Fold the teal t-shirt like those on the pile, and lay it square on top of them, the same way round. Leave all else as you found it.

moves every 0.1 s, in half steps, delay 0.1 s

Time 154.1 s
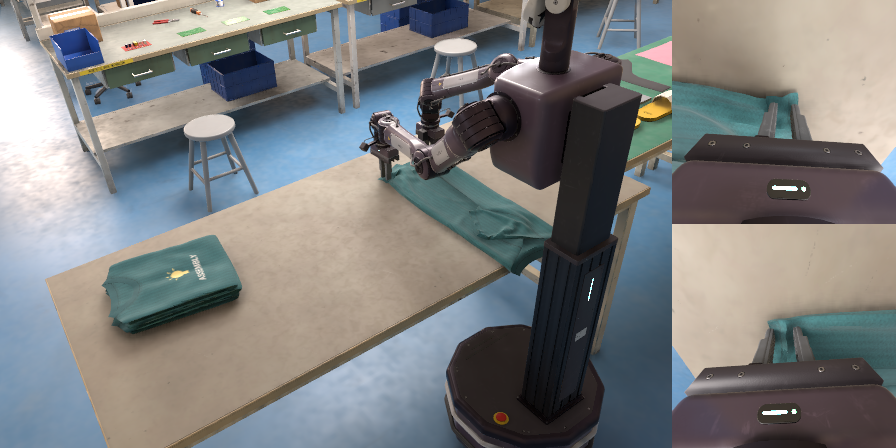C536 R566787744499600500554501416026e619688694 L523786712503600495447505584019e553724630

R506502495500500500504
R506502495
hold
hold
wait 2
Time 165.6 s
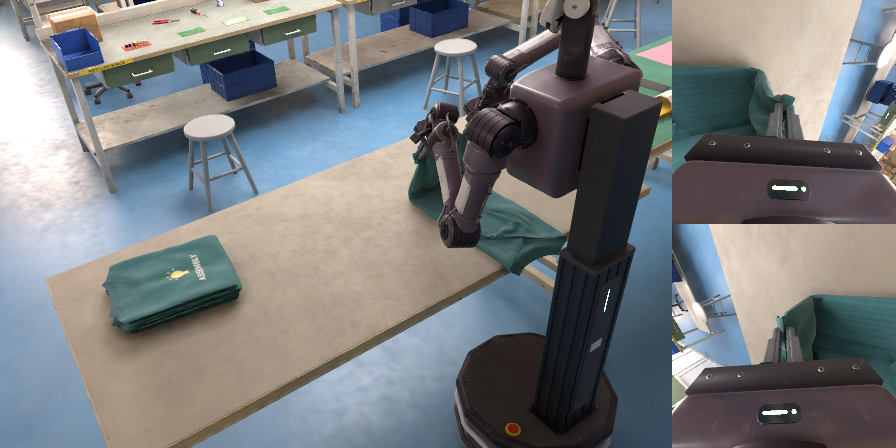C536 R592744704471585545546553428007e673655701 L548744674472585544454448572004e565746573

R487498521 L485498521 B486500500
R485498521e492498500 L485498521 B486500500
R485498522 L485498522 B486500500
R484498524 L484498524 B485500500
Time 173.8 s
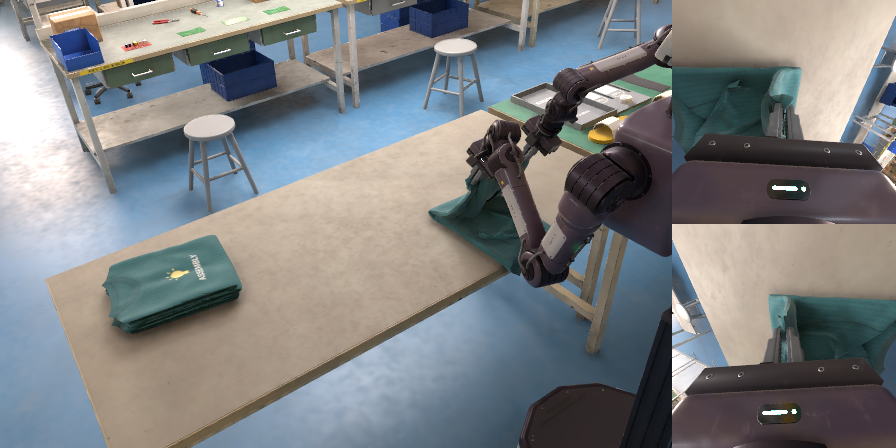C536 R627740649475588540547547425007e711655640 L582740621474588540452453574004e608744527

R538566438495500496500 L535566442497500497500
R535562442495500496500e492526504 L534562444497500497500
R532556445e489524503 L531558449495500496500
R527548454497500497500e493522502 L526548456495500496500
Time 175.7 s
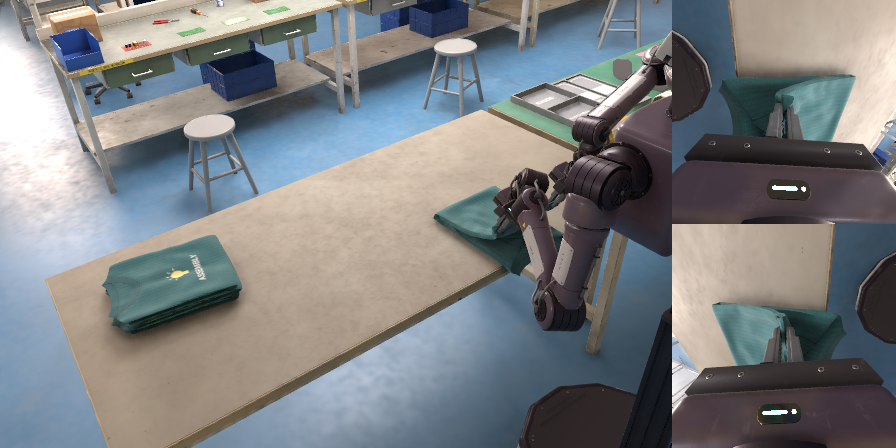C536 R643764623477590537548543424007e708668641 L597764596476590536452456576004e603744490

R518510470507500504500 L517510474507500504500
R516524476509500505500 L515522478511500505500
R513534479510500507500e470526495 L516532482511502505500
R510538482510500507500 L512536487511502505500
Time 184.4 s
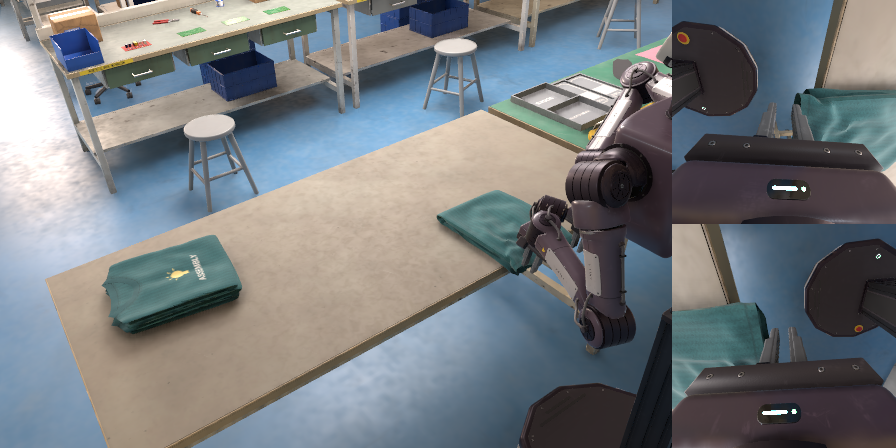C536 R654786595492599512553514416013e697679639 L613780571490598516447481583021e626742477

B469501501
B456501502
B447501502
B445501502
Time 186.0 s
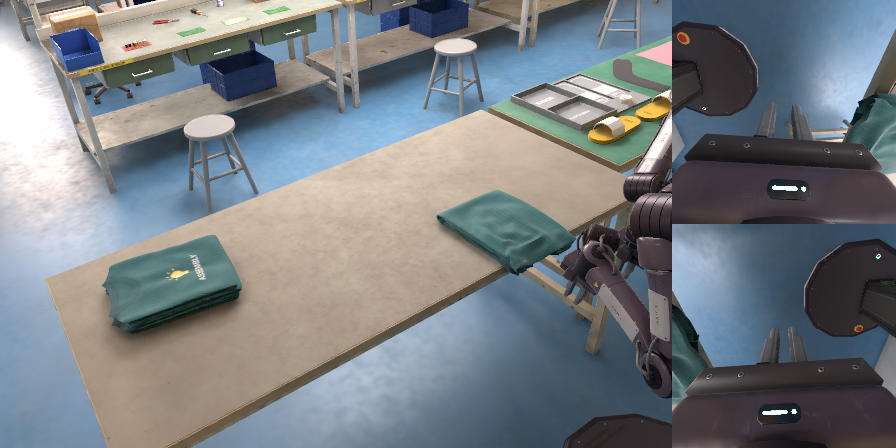C536 R673785563492599512554514417013e715679607 L632780539489598516447481582021e645742445

hold
R498500506505500504540 L496500505507500504540
R494500513512500508540 L495502511512500508540
R491502516516500509540 L491504516514500509540
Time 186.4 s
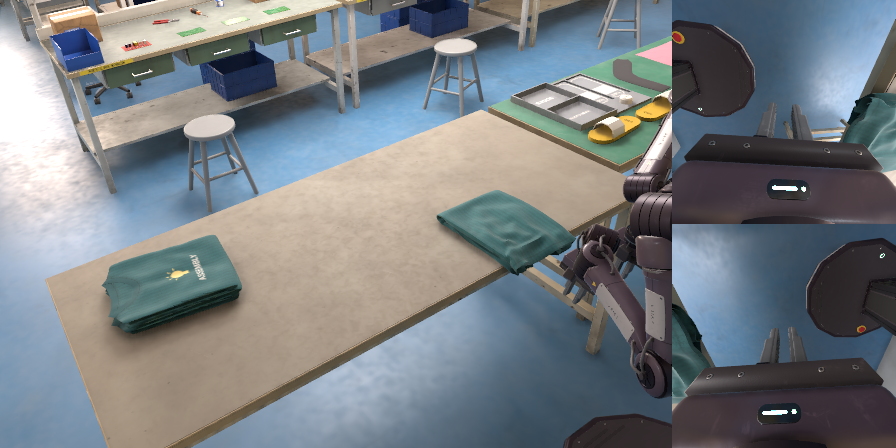C536 R673786564490598514554517417013e715679607 L631780540487597519447477582022e642742444

R490502520517500512540 L490504520518500510540
R488502524521500513540 L488504524520502510532
R488502524521500513538 L489506522519502512500
R490502520517500512500 L494504519518502510500
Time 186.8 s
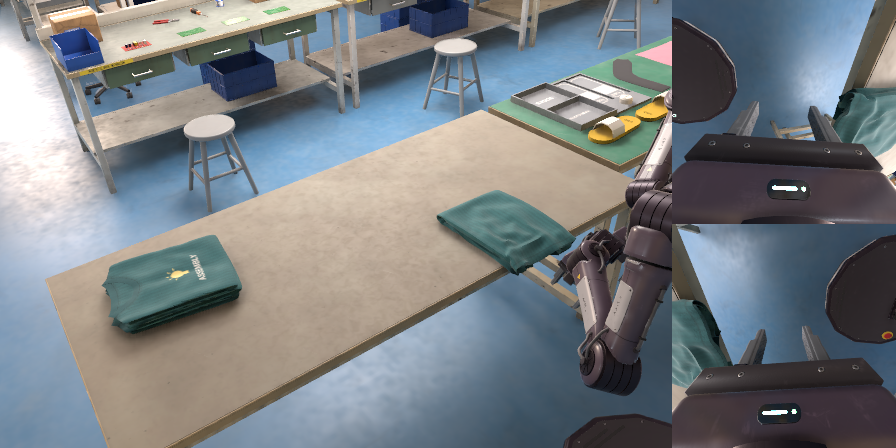C536 R670786569482594528552533421059e713681607 L629781545480593532450462578075e615738445

R493500517515500511500 L491504514514500509500
R495500515514500509500 L496504513513500506500
R498500514514500509500e483506493 L496504511513500506500
R496500513514502509500 L496504511513500506500
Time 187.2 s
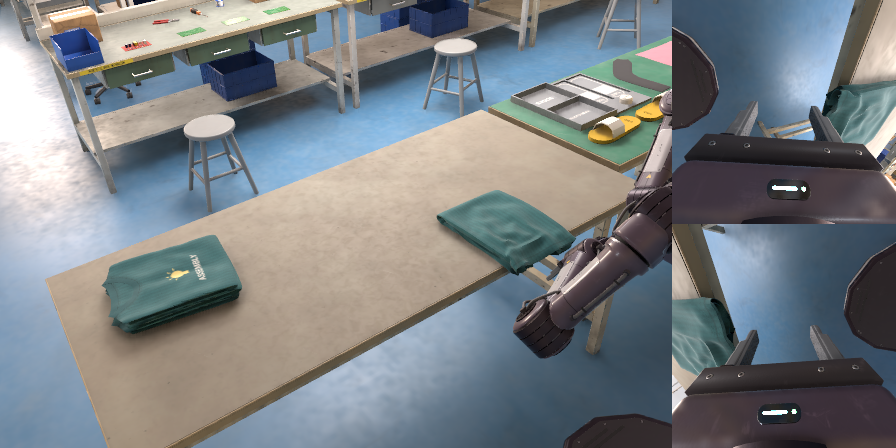C536 R668787573475589538549546426075e710683606 L627782548473587542453450573075e585723458

R493500515514500509500 L493504508512502508500
R493500515512500508500 L493504508512500508500
R495500515514500509500 L493504510512500508500
R495500517517500512500 L494506513514502509500
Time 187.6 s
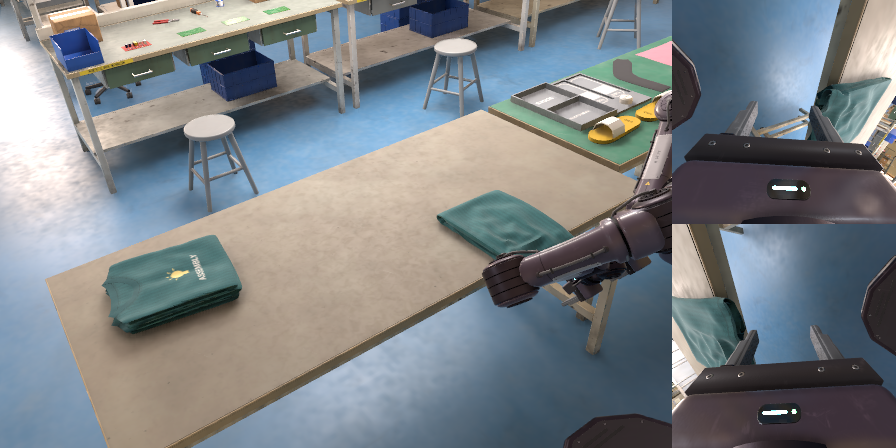C536 R666787577469582548545557431075e707686604 L625783552468580551456440567075e571704482

R492500520519500512500 L489506515517500512500
R490500524521500515500e509538490 L484506518519500514500
R488500526522500515500e521544492 L484506518520500517500
R490500526524502516500e523546494 L483506520520500517500
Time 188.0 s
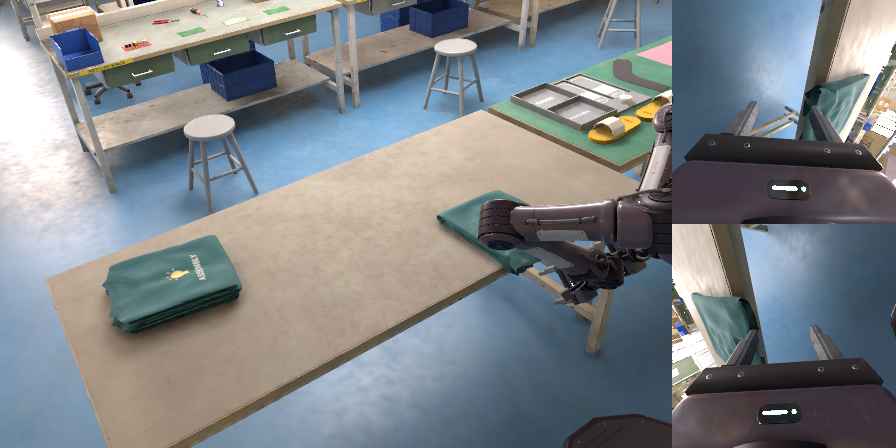C536 R664787582462572558539570440075e707692603 L621784555462570561462428558075e573692504

R490498526526500517500 L482504524524500518500
R489498528528500517500 L482504526526500518500
R485496529528500517500 L482502526526500517500
R485498527528500519500 L482504524526498517500e535550517
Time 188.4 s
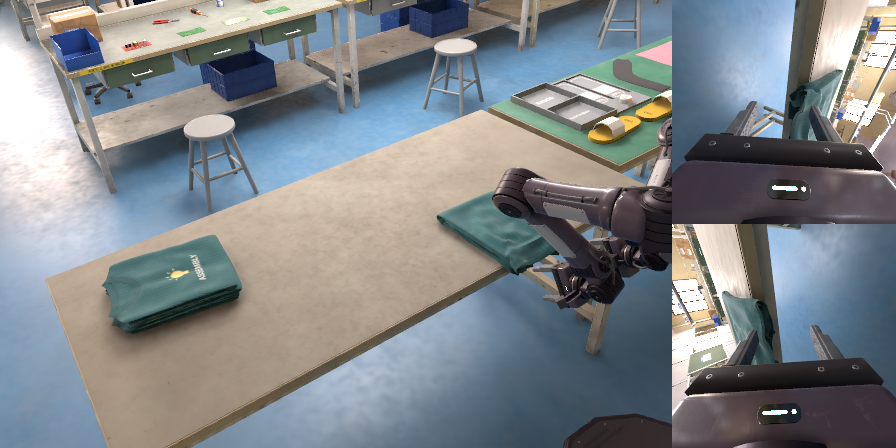C536 R661788589455553571529584455075e711701601 L617785561454551572472414543075e586687525

R488496526528500519500 L485504522526498517500e529554507
R488496524526500517500 L487502521524498516500e526548504
R490498524525500514500 L488500519522500515500e525542501
R489498522522500515500 L488502519521500515500e523540499
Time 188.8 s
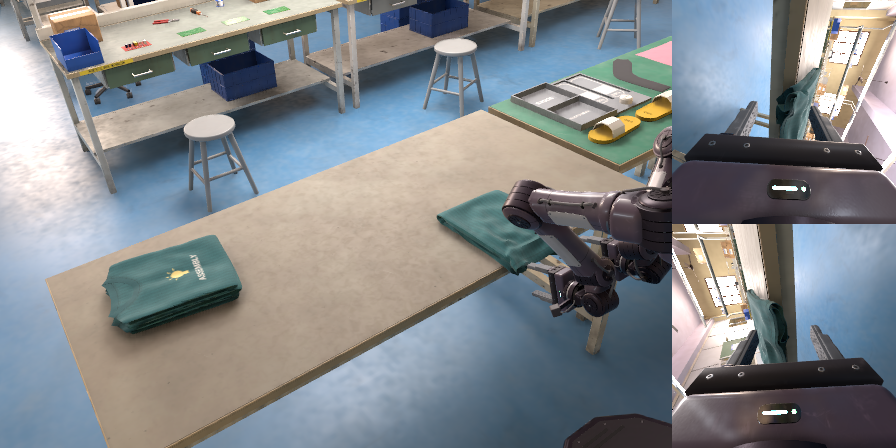C536 R658787595449532580517595473075e709707597 L614786567449531580483405526075e593697528

R492498519521500515500 L490502518519500512500e523536499
R493498517519500512500 L491502514519500512500e521532498
R493498515516500509500 L492500512517500512500e519528500
R496498513514500509500 L493500510514500509500e517524499
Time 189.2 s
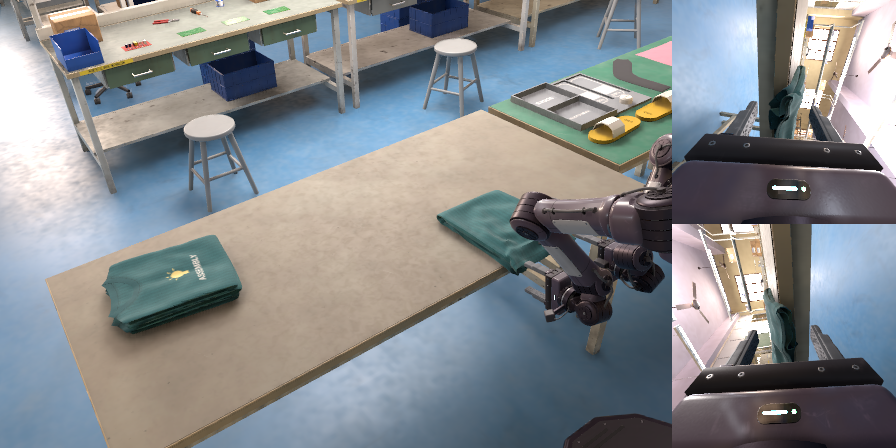C536 R656787599447514584507599488075e705710594 L611787571447513584493401511075e598705528

R497496510510500507500 L496500507509500505500
R499498502
hold
hold
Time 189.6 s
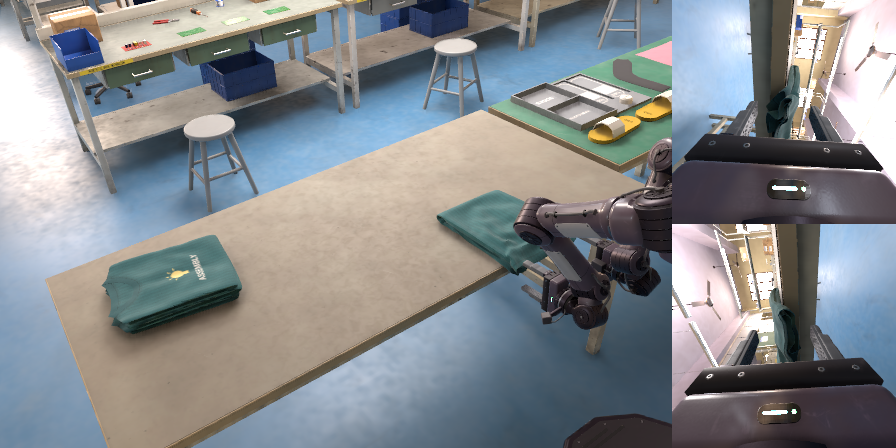C536 R655787601446507584503600494075e704712592 L611787572447507584496400506075e600708527

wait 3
L501496498
hold
hold
R496500507 L496500507
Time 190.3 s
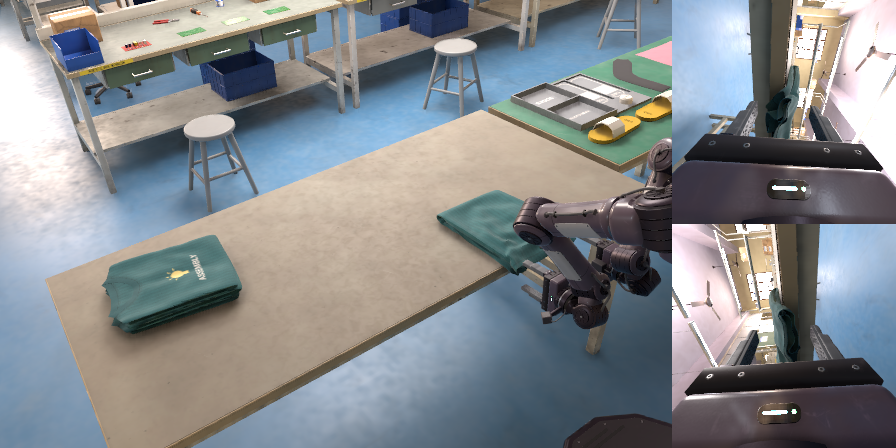C536 R655787601446507584503600494075e704712592 L610787572446507584496400506075e600708527

R491500516 L489500515
R485500522 L484502524e510498507
R481500528 L483502528e512502508
R480498530 L483500528e514500509
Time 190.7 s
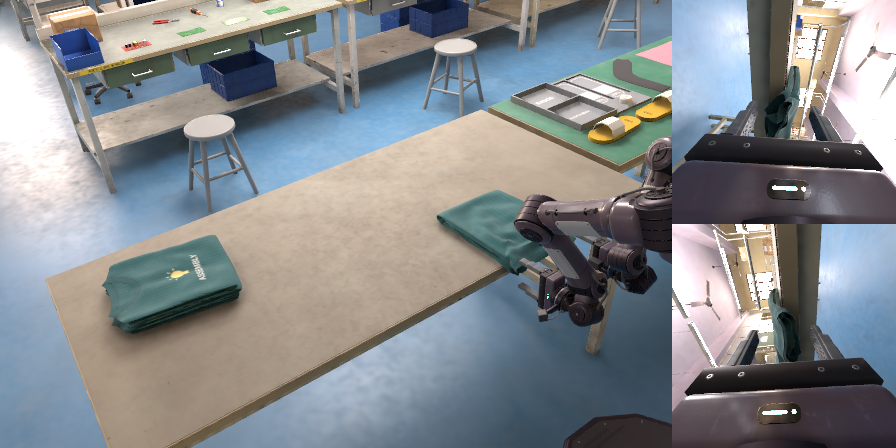C536 R652787605446507584503600494075e700710591 L608787577447507584496400506075e601708529

R483498528 L483498528e517500512
R484498524 L484498524e520504510
R487500521e480496490 L487498521e522506509
R491498516e486502490 L491498514e519506508
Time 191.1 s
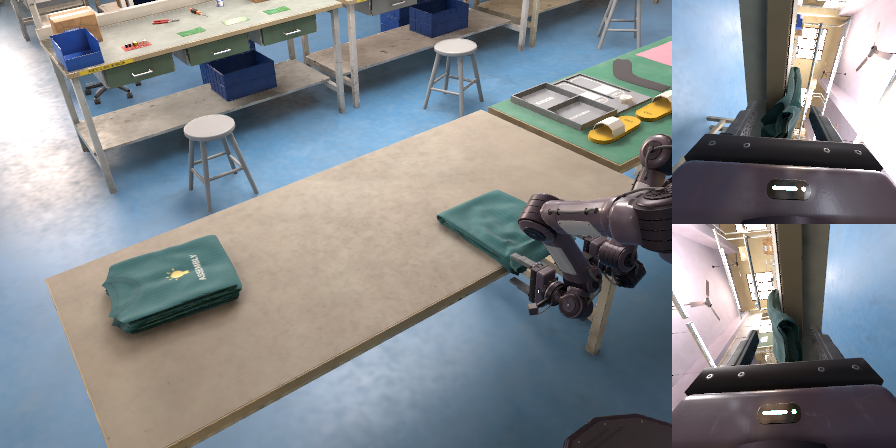C536 R649787611446507584503600494075e697708590 L604787582447507584496400506075e604708530

R495496509e490502493 L493496508e515502507
hold
hold
hold
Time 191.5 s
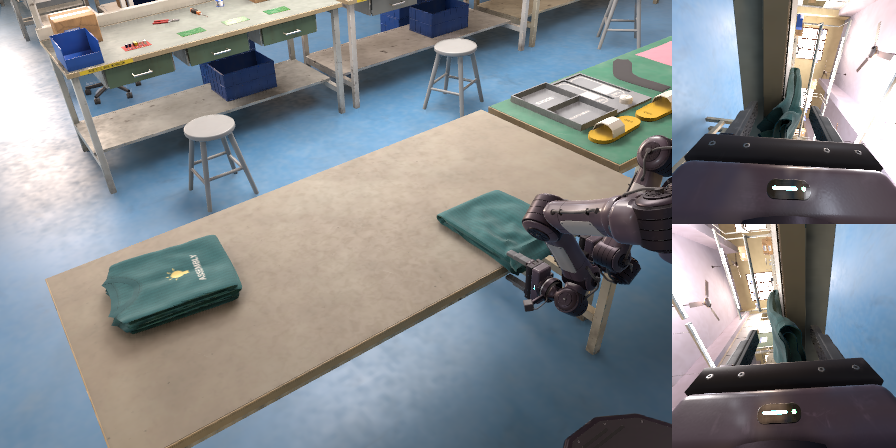C536 R647787613446507584503600494075e695708589 L602787585447507584496400506075e606709531

R503494497500500500461 L503492497500500500461
R504488493 L504488495
R505484491 L505486491
R507486492 L507486490e486490498
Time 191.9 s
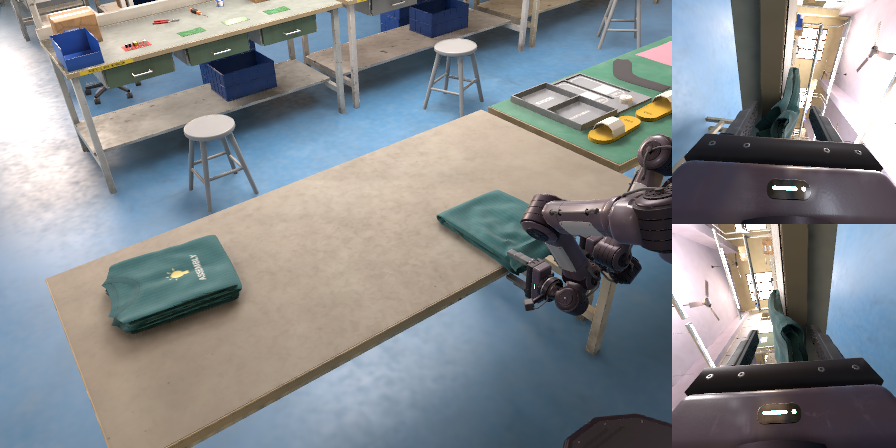C536 R648786613446507584504600494075e696708590 L603786584447508584496400506075e605709530

R504490495 L504490493e493490502
Le501496503
hold
hold
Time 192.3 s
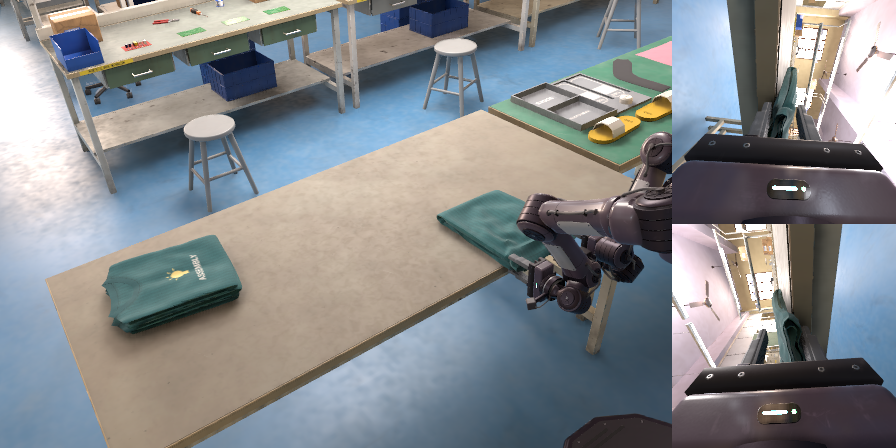C536 R648784612446507584504600494040e698707591 L603784583447508584496400506036e602708529

hold
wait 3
R499500504500500500492 L499500504502500501492
R496502507 L496502507e514490515
R496500505 L496500505e510488514
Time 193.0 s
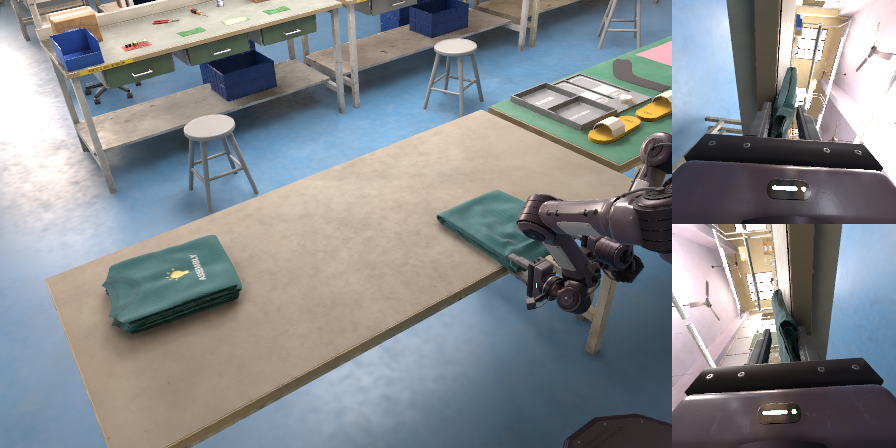C536 R648785613446507584504600494036e697707591 L603785584447507584496400505036e603707531

hold
hold
hold
hold
hold
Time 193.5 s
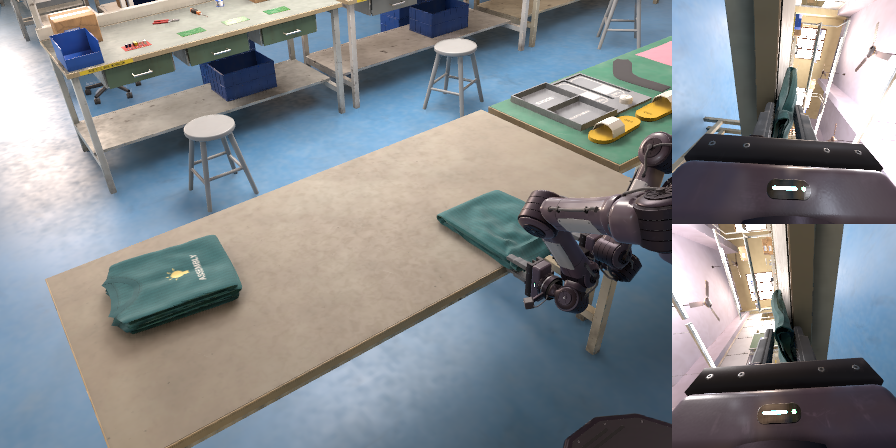C536 R647785613446507584504600494028e696707591 L602785585447507584496400505028e603706531

hold
R501502498500500500472 L503502499499500502490
R501506498 L503506499499500502490
R501506498 L501506498500500500490
L501502498500500500490
L503498499500500500491
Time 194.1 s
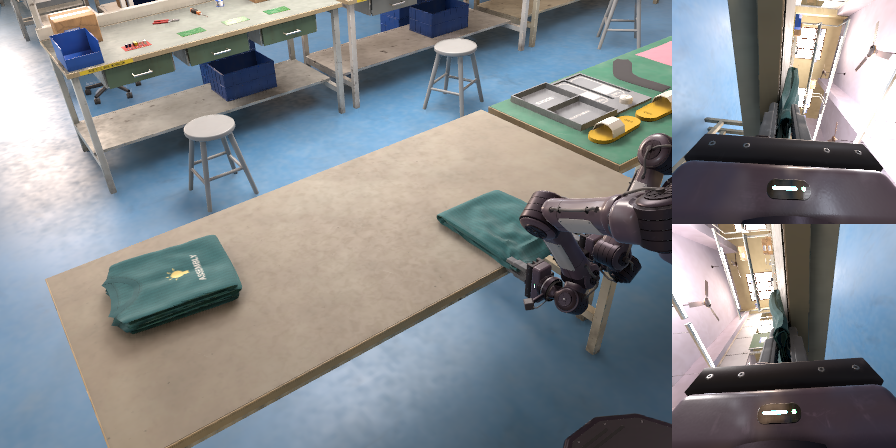C536 R647786613446507584504600494007e696707590 L602786585447507584497400506013e605707531

L503498499500500500494
L501498498
hold
hold
hold
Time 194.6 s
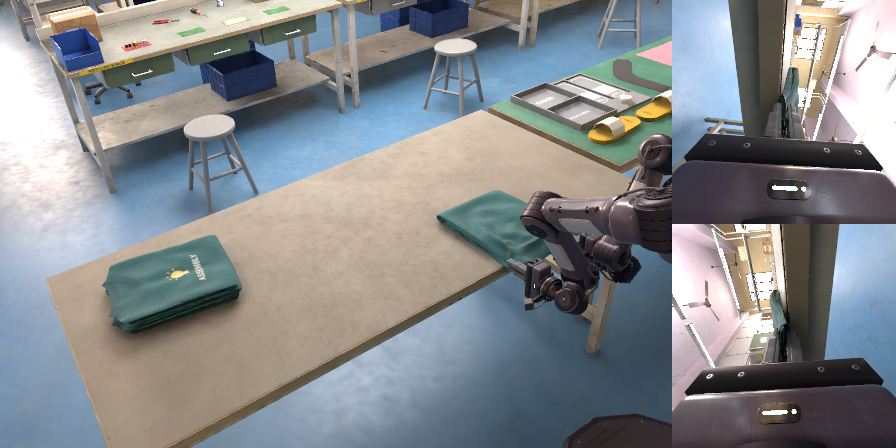C536 R647786613446507584504600494007e696707590 L602786585447507584497400506007e605707531

R503476497 L501476496
R503454497 L503454497498500499500
R501450498501500498500 L501452498
R500458500499500497500 L500458500499500497500
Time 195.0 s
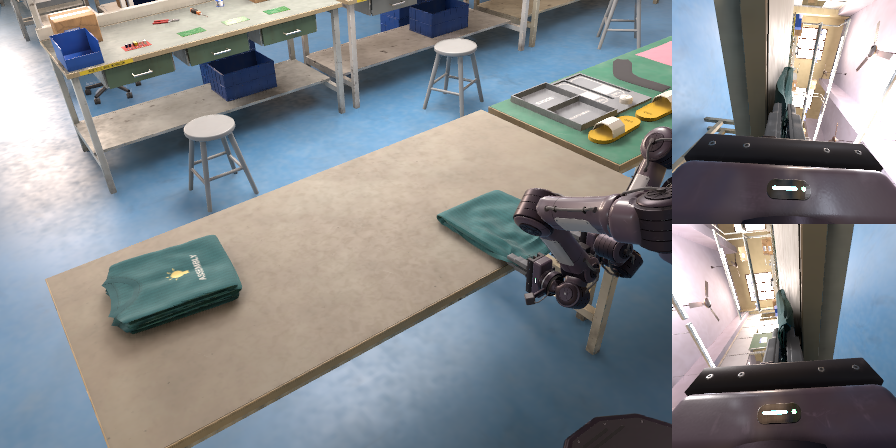C536 R647779613446508584504600493007e700703595 L603779585447508584496400507007e599703530

R500464500496500499500e507466519 L500462500497500497500e480464502
R499466502496500499500e504466516 L499466502496500499500e484458505
R499468504497500497500e504468514 L497468501497500497500
R499470504495500496500 L497470503495500496500
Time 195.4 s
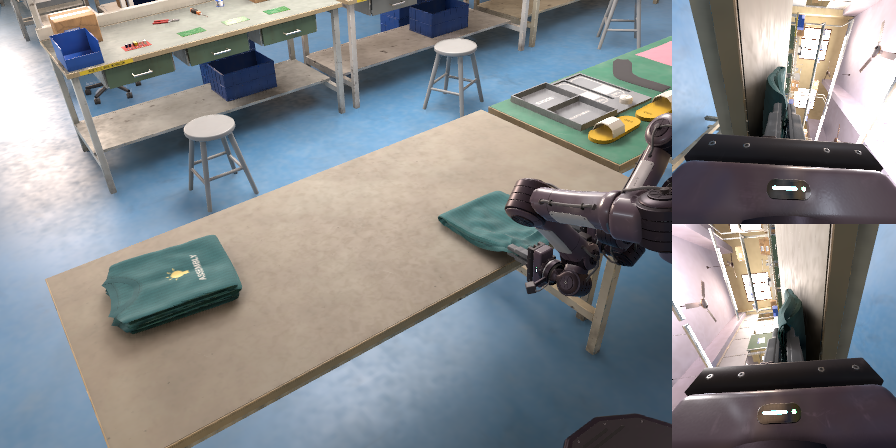C536 R647773614446511584506599490007e702698598 L602772585447511584494401509007e595697530

R497470503493500496500 L497470503493500496500
R497472503493500496500e495454511 L499472504493500496500
R496472505493500496500 L498472506491498495500
R496474505492500493500 L496474507491498495500e500444513
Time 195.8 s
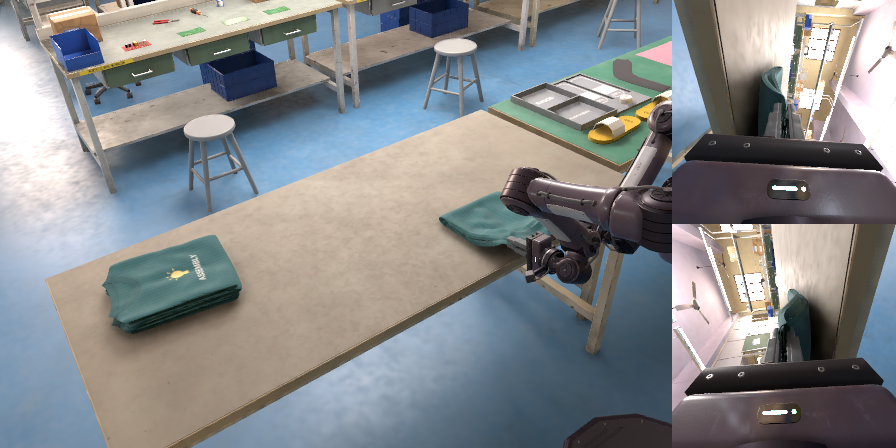C536 R646766615447518583510598485007e703688602 L601766587447519583490402516007e591687530

R496474507490500493500 L496474507490500493500e511434520
R496474507488502492500 L496474507488500492500e520432525
R496476507488502492500e473428492 L496474507488500492500e533426529
R496476507486500491500e465412483 L495476509488500492500e540410527
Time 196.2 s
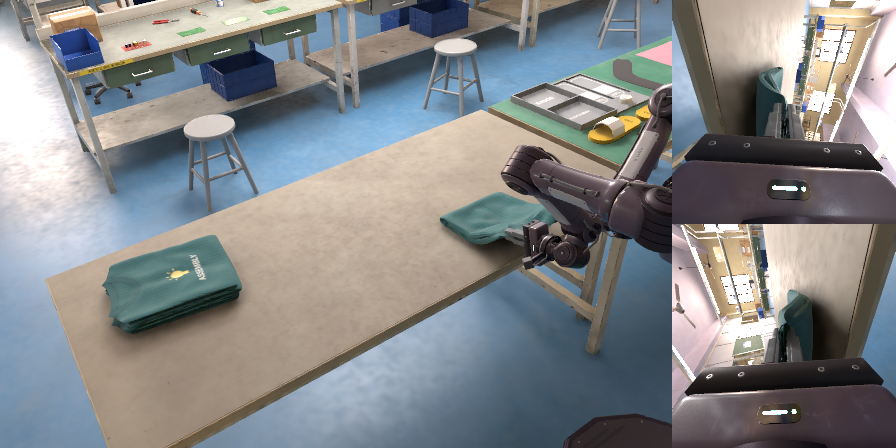C536 R645761617448527581515596477007e701679602 L600761589448527581485404523007e592677532

R493476508486500491500e463402476 L495478509486500491500e524412505
R493476510485500489500e475404473 L493476508484498491500e496420484
R493476510483500488500e496412480 L493476508483498488500e487426473
R493478508483500488500e516424488 L495478511483500488500e493432475
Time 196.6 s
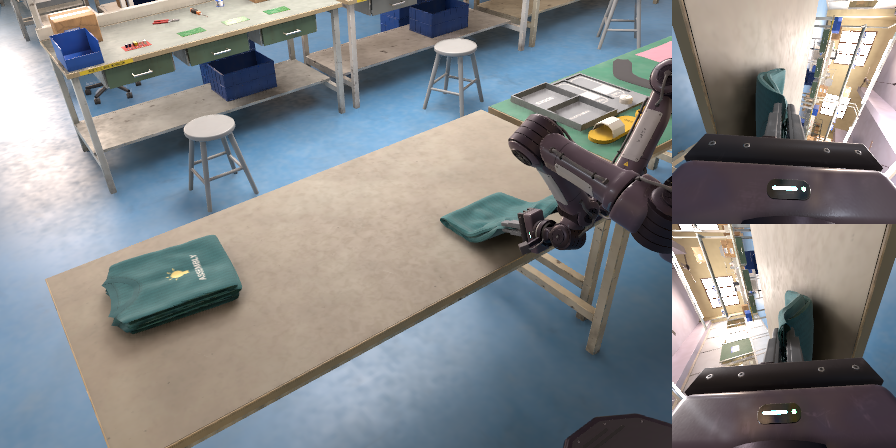C536 R643756620451539578521592467007e696661599 L598756591450539577479408533007e595660533

R493478510481500488500e527434494 L493476515483502488500e496438474
R492478512481500488500e538446499 L493478515481500488500e487450469
R491478514481500488500e548460507 L493478515481500488500e476466461
R490478514479500487500e555474513 L491478514479500487500e467480458
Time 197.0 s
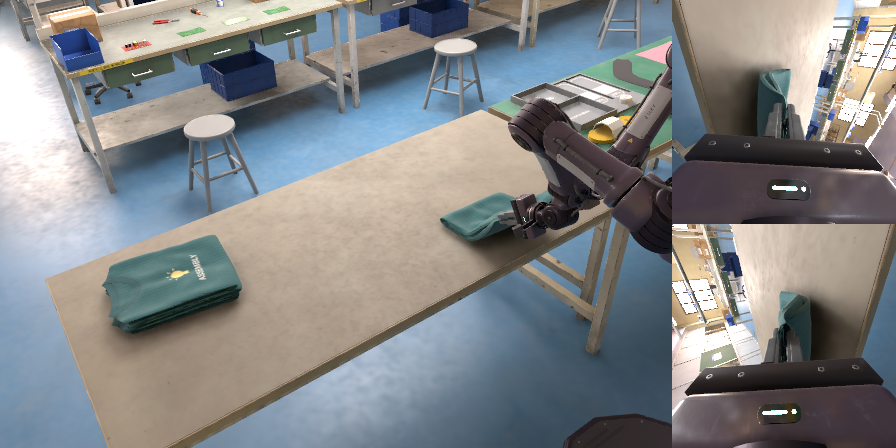C536 R641752623455554571529584455007e702647598 L596752594454554571471416546007e592647526

R489478515477500487500e556486515 L491478516479500487500e465490458
R489478515477500487500e552496516 L488478517477500487500e468498463
R488480517477500487500e543504516 L488480517476500484500e472506468
R490480520476500484500e536510513 L488478517476500484500e476510476
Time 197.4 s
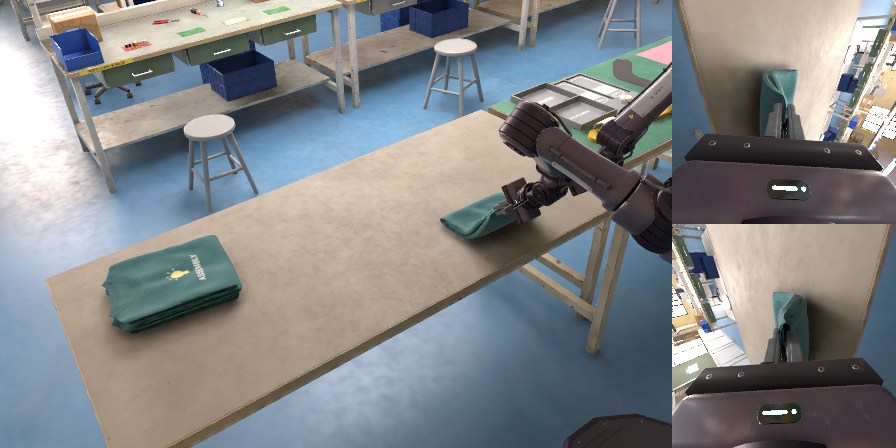C536 R638748627461569561537572442007e714643601 L594747599461570560463428559007e585644518

R490480520474500483500e526516512 L488480517476500484500e483516486
R490480520474500483500e512518510 L488480519476500484500e490520499
R488480519474500483500e498522508 L487480521474500483500e497520510
R487480521472500483500e484522505 L487480521472500483500
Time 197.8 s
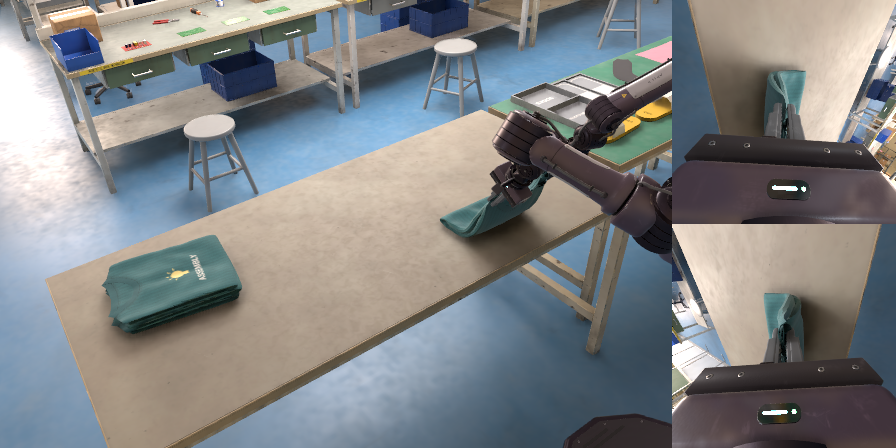C536 R636744632471584546546554429007e720645603 L591743603471584546455446571007e581647514

R487482521470500480500e467516498 L487482521470500480500
R487480521470500480500e449510490 L487480521470500480500
R487480521470502480500e432510483 L487482521468500482500
R488482519470502482500e422510476 L487482521470500482500
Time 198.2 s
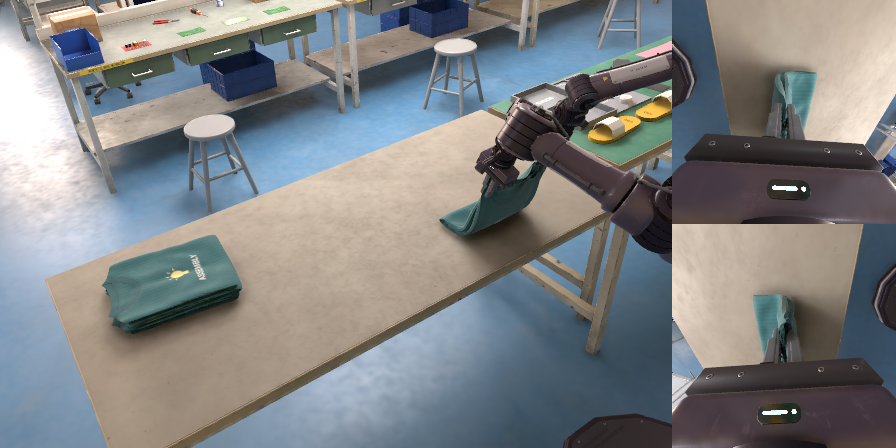C536 R632740637484595526552530420007e714648603 L587740608484595525449470581007e585648519

R493488510480500490500e443512482 L494486513483500488500
hold
hold
hold
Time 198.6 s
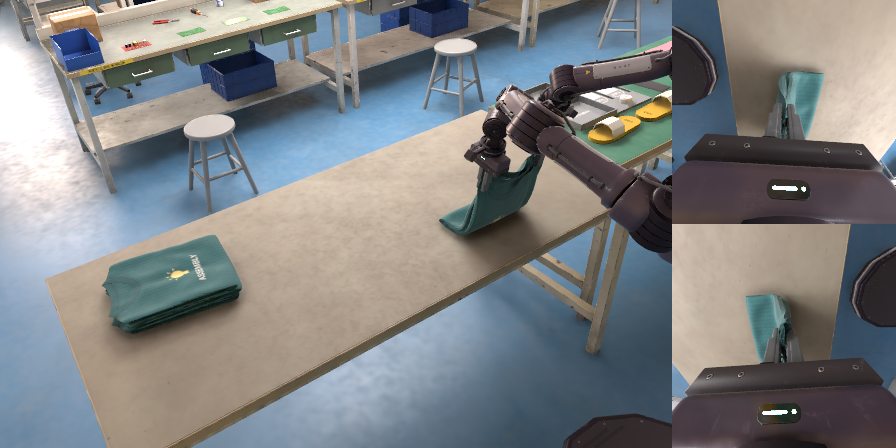C536 R631738639490598514553517417007e705649600 L586738611491598515447483583007e592649527

R501498498
R500500500
L501502498
hold
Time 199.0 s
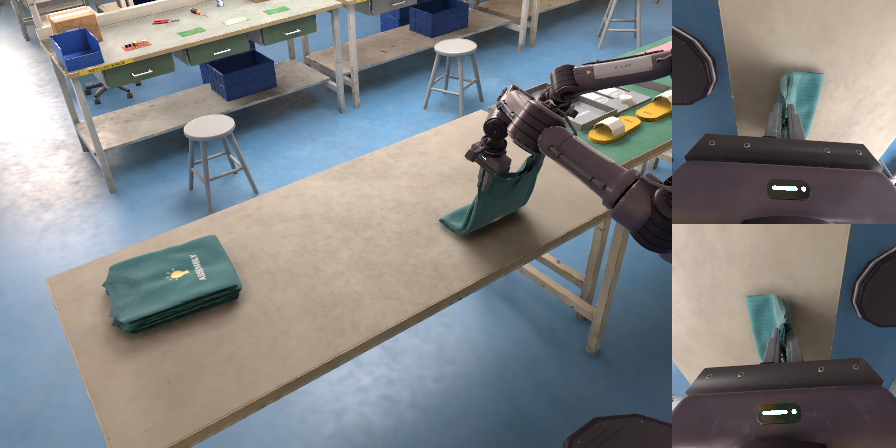C536 R630738639490598515553518417007e704649600 L586738611490598515447482583007e592649527

L501498496
hold
hold
hold
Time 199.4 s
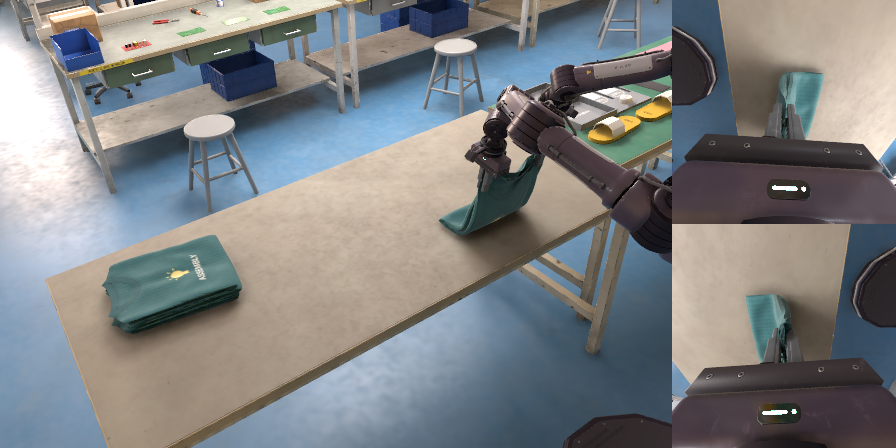C536 R631738639490598515553518417007e704649600 L586738611490598515447482583007e592649527

hold
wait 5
R503494497 L501494496
R503484497e489492496 L501484496e506496508
R503472497e489478496 L503472497e506482508
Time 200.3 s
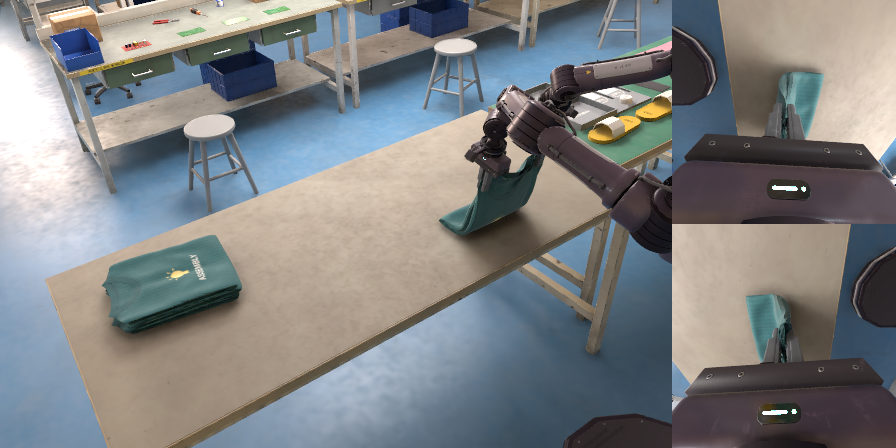C536 R631737639490598515553517417007e705648600 L586737611490598515447482583007e592648527

R503460497e489470496 L501462496e506472508
R503452497e490466497 L501452496e508466509
R503452497e489466496 L501452496e508466509
R503460497e488470498 L503460497e506470508
